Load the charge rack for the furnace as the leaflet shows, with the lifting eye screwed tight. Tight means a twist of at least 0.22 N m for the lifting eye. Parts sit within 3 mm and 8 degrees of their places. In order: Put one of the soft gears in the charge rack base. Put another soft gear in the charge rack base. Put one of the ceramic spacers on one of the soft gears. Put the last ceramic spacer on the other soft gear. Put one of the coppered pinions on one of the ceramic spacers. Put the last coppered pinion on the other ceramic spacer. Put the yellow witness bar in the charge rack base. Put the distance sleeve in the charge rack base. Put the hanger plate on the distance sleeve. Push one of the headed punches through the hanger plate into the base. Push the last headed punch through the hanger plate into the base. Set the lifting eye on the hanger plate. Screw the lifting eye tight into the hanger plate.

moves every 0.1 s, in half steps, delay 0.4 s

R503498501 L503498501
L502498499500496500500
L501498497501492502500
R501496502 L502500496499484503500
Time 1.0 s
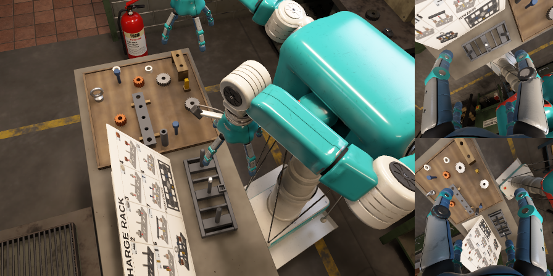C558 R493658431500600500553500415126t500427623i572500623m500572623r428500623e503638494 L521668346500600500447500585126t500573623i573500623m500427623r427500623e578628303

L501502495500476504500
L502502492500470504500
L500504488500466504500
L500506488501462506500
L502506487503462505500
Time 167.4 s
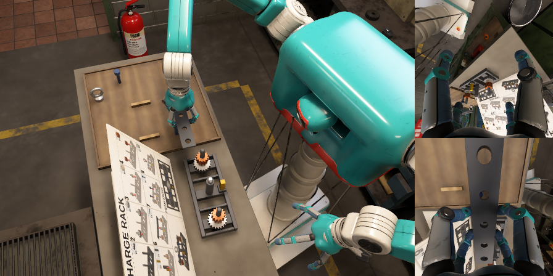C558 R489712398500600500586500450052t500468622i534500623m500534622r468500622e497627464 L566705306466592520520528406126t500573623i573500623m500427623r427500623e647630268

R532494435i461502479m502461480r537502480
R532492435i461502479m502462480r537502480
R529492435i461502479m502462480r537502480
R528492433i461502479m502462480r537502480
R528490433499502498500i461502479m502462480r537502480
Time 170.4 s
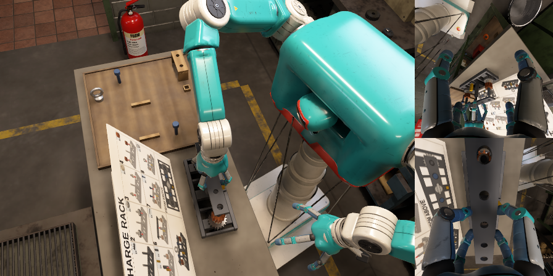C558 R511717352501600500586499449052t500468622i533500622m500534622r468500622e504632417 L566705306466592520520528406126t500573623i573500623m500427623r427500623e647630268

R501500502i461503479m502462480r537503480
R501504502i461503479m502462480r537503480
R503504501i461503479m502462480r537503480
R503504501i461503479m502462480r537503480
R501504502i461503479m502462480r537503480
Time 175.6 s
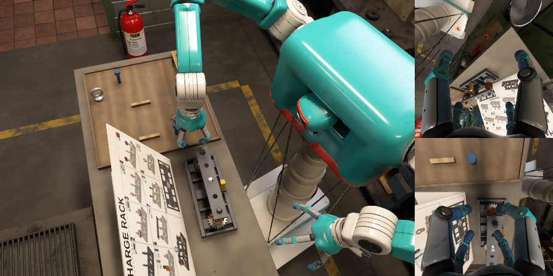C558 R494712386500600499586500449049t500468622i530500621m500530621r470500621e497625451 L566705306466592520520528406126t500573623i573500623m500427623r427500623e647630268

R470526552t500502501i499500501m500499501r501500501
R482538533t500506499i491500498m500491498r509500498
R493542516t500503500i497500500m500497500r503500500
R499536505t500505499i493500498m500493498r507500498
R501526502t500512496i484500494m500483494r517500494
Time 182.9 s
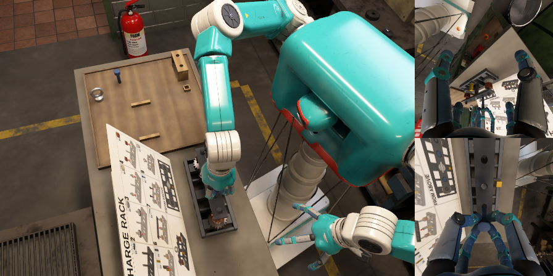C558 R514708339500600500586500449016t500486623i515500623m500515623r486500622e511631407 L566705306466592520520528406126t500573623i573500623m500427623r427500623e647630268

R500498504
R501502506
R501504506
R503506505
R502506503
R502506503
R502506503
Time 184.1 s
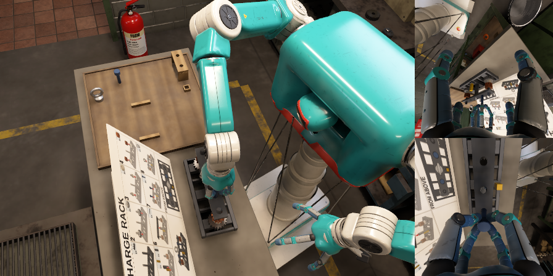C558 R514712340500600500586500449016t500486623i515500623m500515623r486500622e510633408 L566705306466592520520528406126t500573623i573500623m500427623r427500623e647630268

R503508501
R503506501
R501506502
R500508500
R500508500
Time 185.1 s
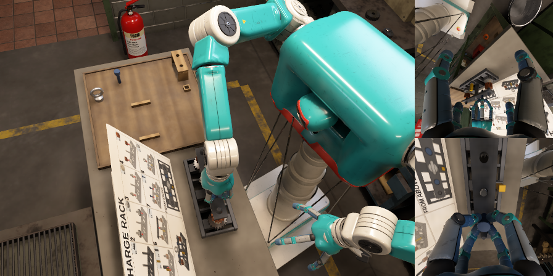C558 R514718340500600500586500449016t500486623i515500623m500515623r486500622e510636406 L566705306466592520520528406126t500573623i573500623m500427623r427500623e647630268

R500506500
R500502500
hold
R503496501
hold
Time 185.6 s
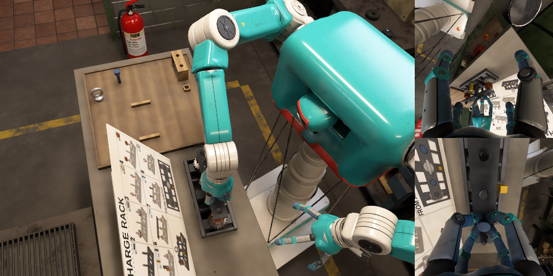C558 R514722340500600500586500449016t500486623i515500623m500515623r486500622e509638405 L566705306466592520520528406126t500573623i573500623m500427623r427500623e647630268

hold
Rt500508496i488499494m500488494r512499494
Rt500502499i497500499m500497499r503500499
Rt500499500i501500500m500501500r499500500
Rt500498500i502500500m500502500r498500500
Rt500497500i503500500m500503500r497500500
Rt500495500i505500500m500505500r495500500
Rt500492500i508500500m500508500r492500500
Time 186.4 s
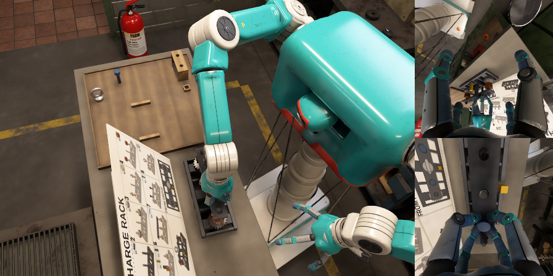C558 R514722340500600500586500449019t500484623i516500623m500516623r484500623e510638405 L566705306466592520520528406126t500573623i573500623m500427623r427500623e647630268

Rm500506500r494500500
Rt500496500i504500500r496500500
hold
hold
hold
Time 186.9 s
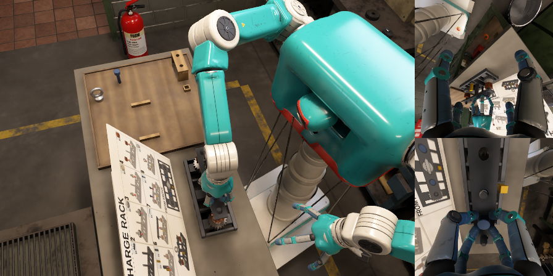C558 R514722340500600500586500449031t500478623i522500623m500522623r478500623e510638405 L566705306466592520520528406126t500573623i573500623m500427623r427500623e647630268

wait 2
R502482499
R501466502
R497450515500502500500
R492446537i501500500r499500500
R483460566500502500500
R475480588500504500500
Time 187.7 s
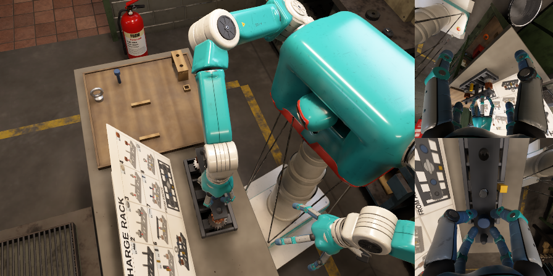C558 R514719339500600500586500449036t500475623i524500623m500524623r476500623e510636406 L566705306466592520520528406126t500573623i573500623m500427623r427500623e647630268

R471488598
R470490600500504500500
R470492600e481474587
R468494600502504499500
R462496598502504499500
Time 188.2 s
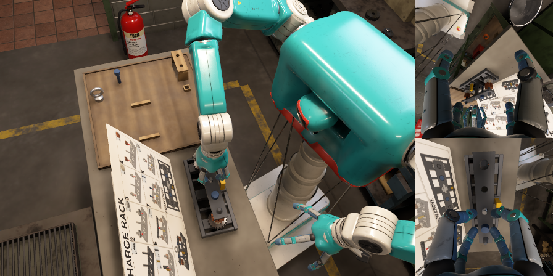C558 R509711355500600500585500447036t500475623i525500623m500524623r475500623e506628418 L566705306466592520519528406126t500573623i573500623m500427623r427500623e647630268

R458500598500504500500t500499500m500501500
R451502595500504500500
R446504594502504499500
R444504590502504499500
R443504589501504502500
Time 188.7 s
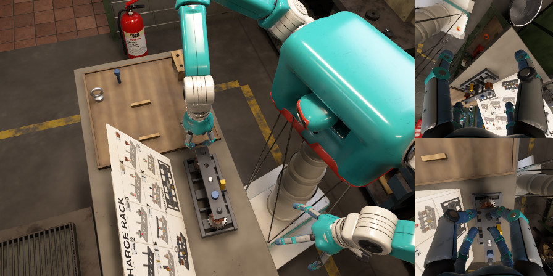C558 R499711384500600499582500443036t500475623i525500623m500525623r475500623e499622448 L566705306466592520520528406126t500573623i573500623m500427623r427500623e647630268

R441502585501506502500e508512574
R437498583500506500500
R432496579500504500500e505530569
R429500578500504500500
R427504574501506502500
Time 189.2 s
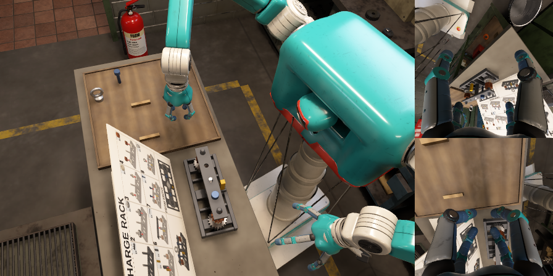C558 R485712406500600500580500441038t500474623i525500623m500525623r475500623e498625467 L566705306466592520520528406126t500573623i573500623m500427623r427500623e647630268

R429506569503506501500
R428504567500506500500
R424504569500506500500
R424506572501506502500
R426506573501506502500i501500500m500501500r499500500
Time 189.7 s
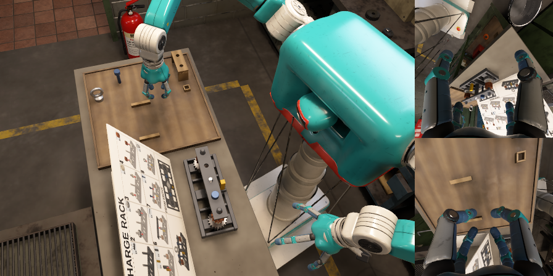C558 R464714428500600500577500436038t500474623i525500623m500525623r475500623e500633485 L567705306466592520520528406126t500573623i573500623m500427623r427500623e647630268

R429504573
R430502575500504500500
R433504569500506500500
R439508558501506502500e484520480
R448514551501504502500
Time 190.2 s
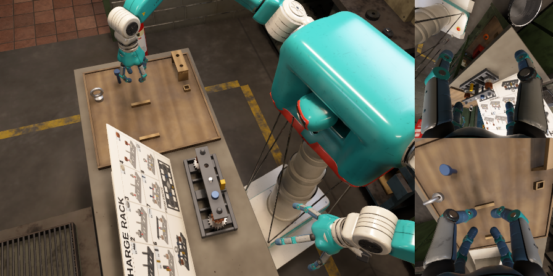C558 R446716445500600500574500433038t500474623i526500623m500526623r474500623e500638488 L567705306466592520520528406126t500573623i573500623m500427623r427500623e647630268

R461520541t500499500
R474526527500502500500
R484528512
R493522504
R500514500
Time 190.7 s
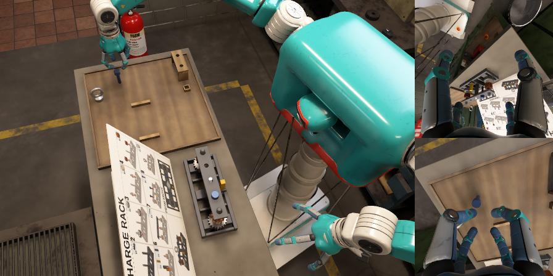C558 R430719461500600500571500430039t500474623i526500623m500526623r474500623e496644485 L566705306466592520520528406126t500573623i573500623m500427623r427500623e647630268

R503508501
R502504499
R500500500
hold
hold
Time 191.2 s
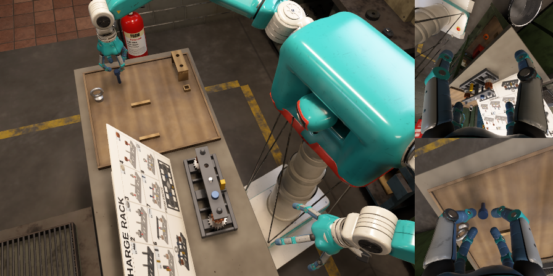C558 R427726464501600500571500429040t500473623i526500623m500526623r474500623e493649482 L566705306466592520520528406126t500573623i573500623m500427623r427500623e647630268

hold
R499502498t500501500
R498508497m500499500r501500500
R498516497t500504499i494500498m500494498r507500498
R499522498499500503500t500501500i498500500m500498500r502500500
R500524500t500504499i495500498m500494498r506500498
R501520502t500500501i501500501m500501501r499500501
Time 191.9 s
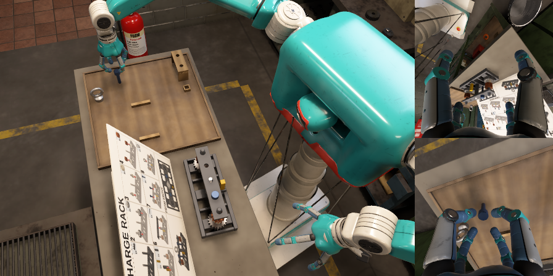C558 R426727464500600500571500429040t500474623i526500623m500526623r474500623e493650482 L567705306466592520520528406126t500573623i573500623m500427623r427500623e647630268

R502514499t500503499i496500499m500496499r504500499
R500508500500500500500t500499500i502500501m500502501r498500501
Ri501500501
Rt500498501r497500501
hold
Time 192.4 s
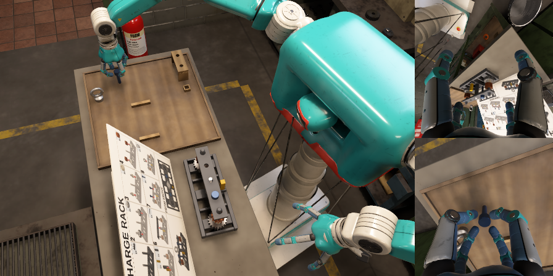C558 R426733463499600500571500429031t500477622i522500622m500522622r479500622e492653481 L566705306466592520520528406126t500573623i573500623m500427623r427500623e647630268

hold
R503498501t500501499i498500499m500498499r503500499
R504500500t500506498i491500497m500491497r509500497
Rt500502499i497500499m500497499r503500499
Rt500506498i491500497m500492497r508500497
R501496502t500500502i501500502m500501502r499500502
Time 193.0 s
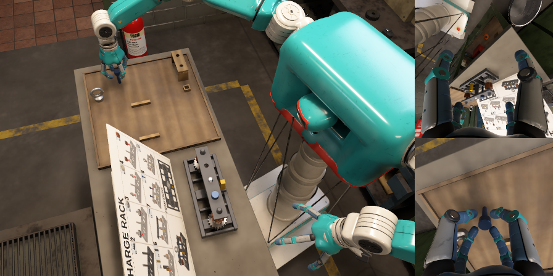C558 R426734463499600500571500429034t500476623i524500623m500523623r477500623e491654480 L566705306466592520520528406126t500573623i573500623m500427623r427500623e647630268

Rt500501502i499500502m500500502r501500502
Rt500501502i504500502m500500503r496500502
Rt500505500m500497501
Rt500506500i503500500m500495500r497500500
Rt500506500m500494500
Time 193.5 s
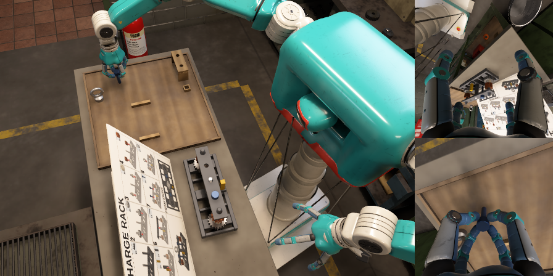C558 R426735463499600500571500429025t500480623i518500623m500518622r482500623e492654481 L566705306466592520520528406126t500573623i573500623m500427623r427500623e647630268

Rt500502499i496500499m500495498r504500499
Rt500507495i488500495m500488493r512500495
Rt500512492i481500491m500481488r519500491
Rt500514492i483500491m500481488r517500491
Rr513500493
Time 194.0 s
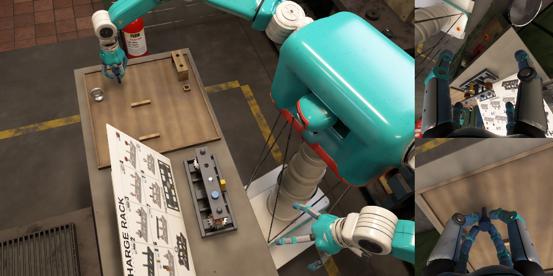C558 R426735463499600500571500429019t500485624i521500623m500516624r479500623e492654481 L566705306466592520520528406126t500573623i573500623m500427623r427500623e647630268

R503494501i485500492m500482490
R503482501r512500494
R501468502
R503450501
R507438496
R523436480502498499500
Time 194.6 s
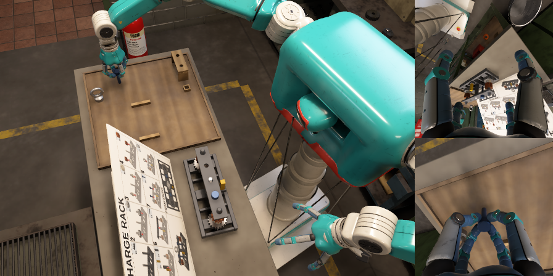C558 R426735463500600500571500429016t500485623i516500622m500514622r486500621e492654481 L566705306466592520520528406126t500573623i573500623m500427623r427500623e647630268

R540442461501496497500
R552456447499496498500e520456514
R561468442500496500500
R567474436500494500500
R569478435500494500500
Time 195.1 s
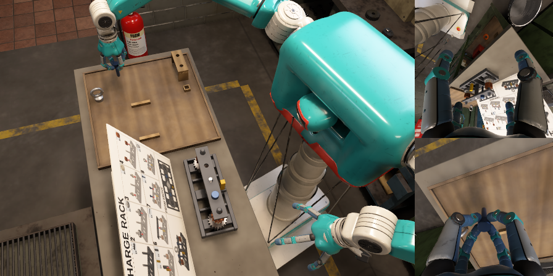C558 R429722460500600500571500430016t500485623i516500621m500514623r486500621e495645484 L566705306466592520520528406126t500573623i573500623m500427623r427500623e647630268

R569478435500494500500
R568476438
R564474440499496498500
R563472441499494498500e506476487
R565474441499494498500
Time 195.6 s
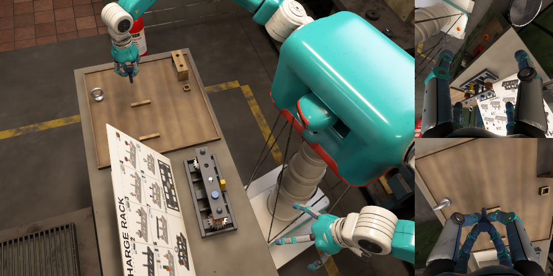C558 R446715444500600500575500433016t500485623i516500621m500514623r486500621e499637487 L566705306466592520520528406126t500573623i573500623m500427623r427500623e647630268

R567476440500494500500
R566476439
R563478438500496500500
R564476440499494498500
R566474439499494498500e499472462
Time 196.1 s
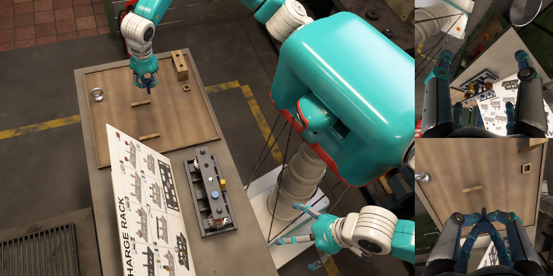C558 R462709429500600500577500437016t500485623i516500621m500514623r486500621e501632485 L566705306466592520520528406126t500573623i573500623m500427623r427500623e647630268

R563478438500496500500
R560484433500496500500
R553490428500494500500i486499493r512499494
R544492424
R541494419499496498500
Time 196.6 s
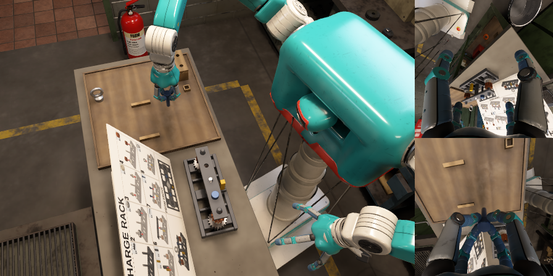C558 R480703410500600500581500441016t500485623i516500621m500514623r486500621e500624474 L566705306466592520520528406126t500573623i573500623m500427623r427500623e647629268

R542496418499496498500e503490417
R543498419500494500500
R546498420
R547496429498496501500
R546496436498496501500i486499493r512499493
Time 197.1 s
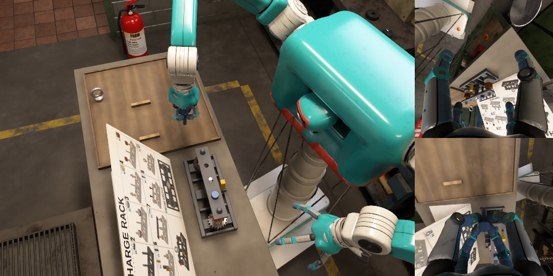C558 R492702392500600500583500444016t500485623i516500621m500514623r486500621e499622459 L566705306466592520520528406126t500573623i573500623m500427623r427500623e647630268

R539502443499496498500i486499493r512499493
R531508450i486499494r512499494
R518516467500498500500i486499493r512499494
R508518482i486499493r512499494
R501516495i486499493r512499494
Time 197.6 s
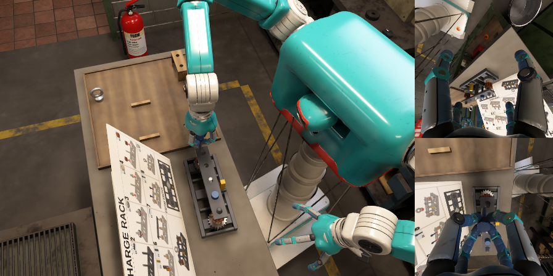C558 R505702370500600500585500448016t500485623i516500621m500514622r486500621e502621436 L566705306466592520520528406126t500573623i573500623m500427623r427500623e647630268

R499512498i486499493r512499494
R500508500i486498493r512499494
R500504500i486498493r512498494
Ri486498493r512498494
R500496500i486498493r512498494
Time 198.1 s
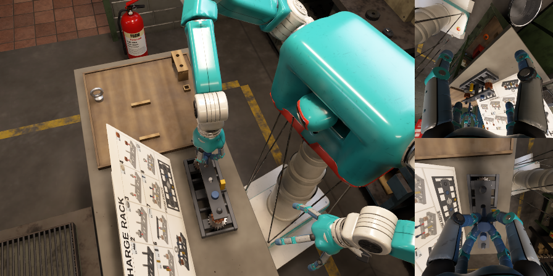C558 R508707364500600500586500449016t500485623i516500622m500514623r486500621e502624429 L566705306466592520520528406126t500573623i573500623m500427623r427500623e647630268

Ri486498493r512498494
Ri486498493r512498494
Ri486498493r512498494
R501498502t500514492i486498493r512498494
R501500502i486498493r512498494
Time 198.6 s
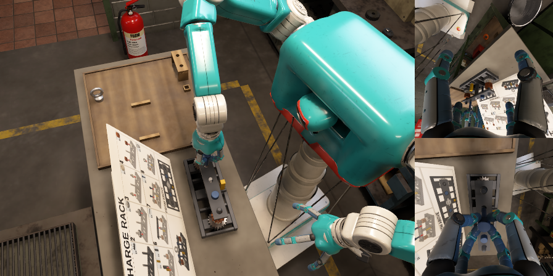C558 R508709363500600500586500449016t500485623i516500622m500514623r486500621e502625429 L566705306466592520520528406126t500573623i573500623m500427623r427500623e647630268

R502504503i486498493r512498494
R502508503i486498493r512498494
R501508502i486498493r512498494
R501506502i486498493r512498494
R502506499i486498493r512498494
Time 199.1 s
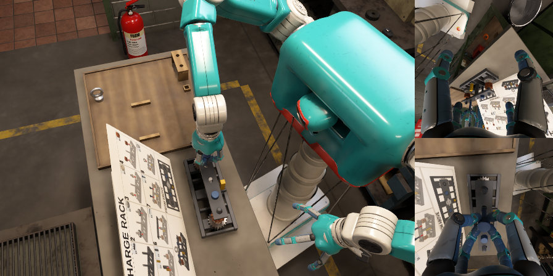C558 R508709363500600500586500449016t500485622i516500622m500514623r486500621e502625429 L566705306466592520520528406126t500573623i573500623m500427623r427500623e647630268

R503508501i486498493r512498494
R501508502i486498493r512498494
R501506502i486498493r512498494
R500506500i486498493r512498494
R500508500i486498493r512498494
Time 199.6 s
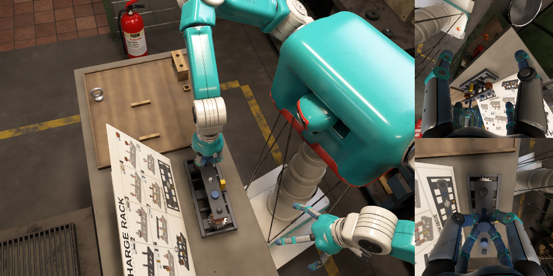C558 R508712364500600500586500449016t500485622i516500622m500514623r486500621e502626428 L566705306466592520520528406126t500573623i573500623m500427623r427500623e647630268

R501508502i486498493r512498494
R501508502i486498493r512498494
R501508502i486498493r512498494
R501510502i486498493r512498494
R501510502i486498493r512498494
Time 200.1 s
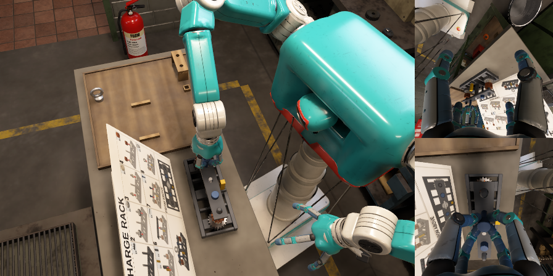C558 R508715364500600500586500449016t500485622i516500622m500514623r486500621e501628427 L566705306466592520520528406126t500573623i573500623m500427623r427500623e647630268

R502508499i486498493r512498494
R502506499i486498493r512498494
R503506501i486498493r512498494
R501506502i486498493r512498494
R501506502i486498493r512498494
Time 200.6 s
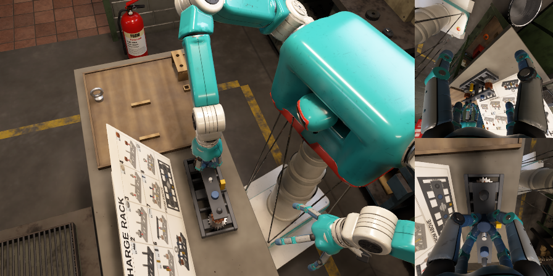C558 R507719364500600500586500449016t500485622i516500622m500514623r486500621e501629426 L566705306466592520520528406126t500573623i573500623m500427623r427500623e647630268

R500502500i486498493r512498494
R500500500i486498493r512498494
Ri486498493r512498494
Ri486498493r512498494
Ri486497493r512498494
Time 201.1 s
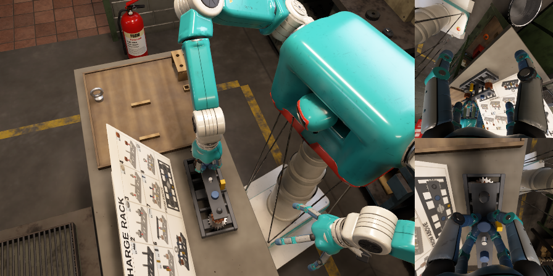C558 R507722364500600500586500449016t500485622i516500622m500514623r486500621e500631425 L566705306466592520520528406126t500573623i573500623m500427623r427500623e647630268

Ri486497493r512497494
Rt500508496i491498496m500489495r507498497
R503496501t500501499i498500499m500498499r501500499
Rt500499500i501500500m500501500r499500500
Rt500498500i502500500m500502500r498500500
R501496502t500497500i503500500m500503500r497500500
Rt500493500i506500500m500508500r493500500
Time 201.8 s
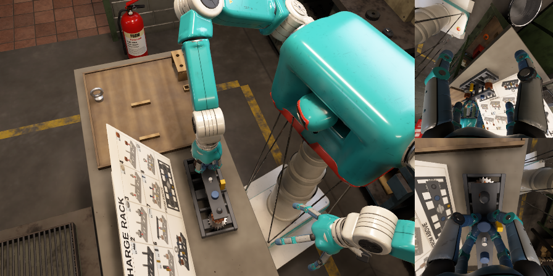C558 R507722364500600500586500449017t500485623i516500622m500514623r486500621e500631425 L567705306466592520520528406126t500573623i573500623m500427623r427500623e647630268

Rt500493500i507500500m500509500r492500501
Ri504500501r494500502
Ri502500501m500503501
R503490501i501500501r498500501
R503476501
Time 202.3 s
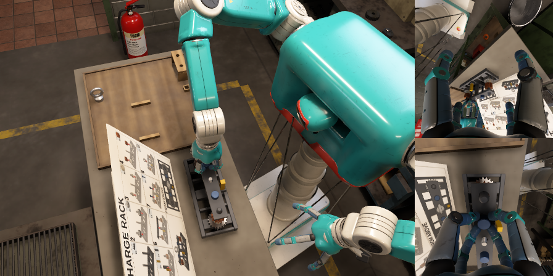C558 R508722364500600500586500449025t500480623i520500622m500518623r482500621e500631425 L566705306466592520520528406126t500573623i573500623m500427623r427500623e647630268

R501460502
R498442508498498501500
R491432521498492501500
R475438545500482500500
R459450565500474500500
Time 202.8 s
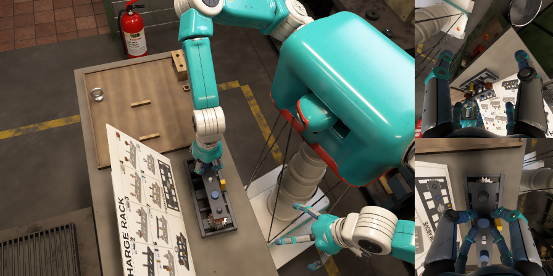C558 R508720364500600500586500448036t500475623i524500623m500525624r476500623e500630426 L566705306466592520520528406126t500573623i573500623m500427623r427500623e647630268

R448462578500468500500
R445470585500466500500t500499500i501500500m500501499r499500500
R447472588500468500500e496500593
R450472589500468500500t500498500i502500500m500502500r498500500
R451470586501466502500
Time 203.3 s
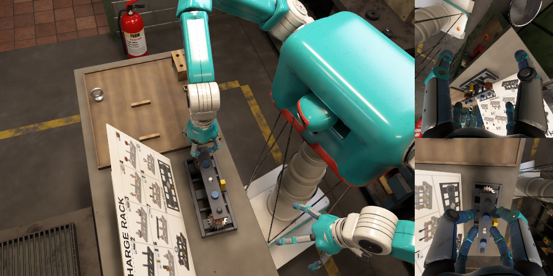C558 R502706372500600499591500459036t500475623i525500623m500524624r475500623e500624439 L567705306466592520520528406126t500573623i573500623m500427623r427500623e647630268

R449470583503466501500t500498500i503500500m500503500r498500500
R445474576502466499500i502500500m500502500r498500500
R441480566500464500500t500498500i503500500m500503500r497500500
R439484558500462500500
R438486552501462502500t500497500i503500500m500503500r497500500e503510529
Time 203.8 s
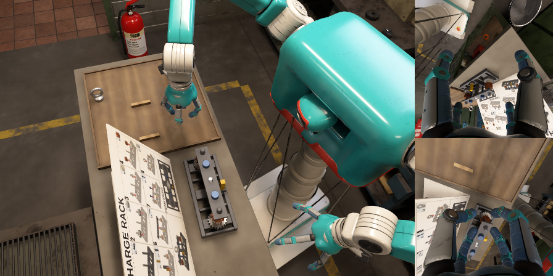C558 R488698395500600499599500489039t500474623i526500623m500526623r474500623e498624465 L566705306466592520519528406126t500573623i573500623m500427623r427500623e647630268

R437488546501464502500i502500500
R435488543500462500500t500497500i503500500m500503500r497500500
R435488543500462500500i502500500r498500500
R436486544501462502500t500498500i503500500m500503500r497500500
R437488546501464502500i502500500m500502500r498500500
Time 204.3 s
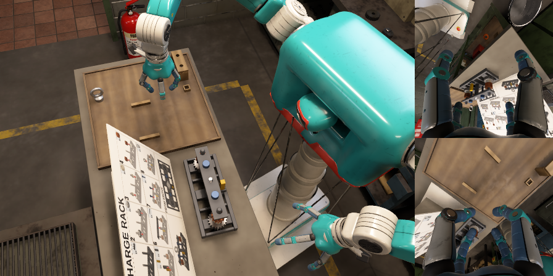C558 R470694414500600499597500525046t500470623i530500623m500530623r470500623e500629480 L566705306466592520520528406126t500573623i573500623m500427623r427500623e647630268

R436488544500464500500t500497500i502500500m500503500r497500500
R434488545500462500500m500502500r498500500
R434486545500462500500t500497500i503500500m500503500r498500500
R434486545500462500500i502500500m500502500r498500500
R436486542499462503500t500498500i503500500m500503500r497500500
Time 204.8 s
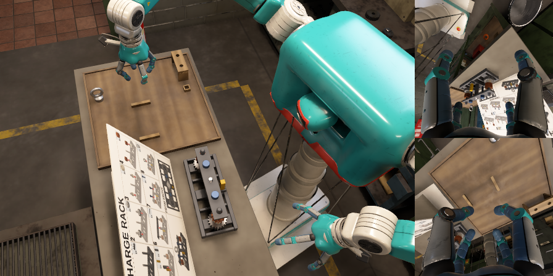C558 R452691426501600500583500556052t500467623i533500623m500533623r467500623e498633481 L567705306466592520520528406126t500573623i573500623m500427623r427500623e647630268

R440486537499464503500m500502500r498500500
R446486531501468502500t500498500i502500500r498500500
R453486527500474500500
R461486525500478500500
R473490520501482502500
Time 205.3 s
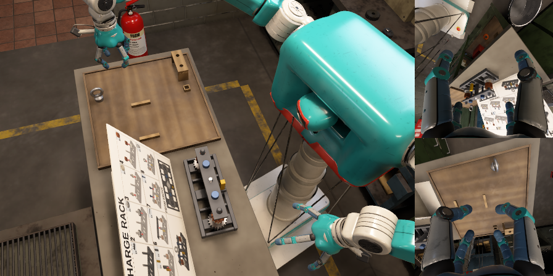C558 R434689437501600499559500581059t500464623i536500623m500536623r464500623e495638476 L566705306466592520520528406126t500573623i573500623m500427623r427500623e647630268

R481492515501486502500
R488496511501490502500
R492498509500494500500
R494498506500496500500
R495496503
